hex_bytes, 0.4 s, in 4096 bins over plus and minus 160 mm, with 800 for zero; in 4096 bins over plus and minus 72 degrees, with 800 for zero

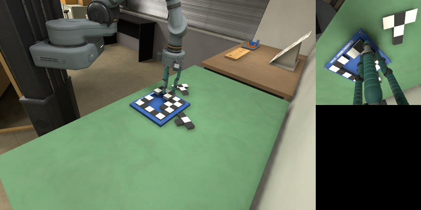R 93 430 721, 0 100 0, 66 0 75, 46. Base. Camera 478, 6 60 80, 100 -9 0

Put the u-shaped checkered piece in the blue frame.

801803860800800800B15800800800
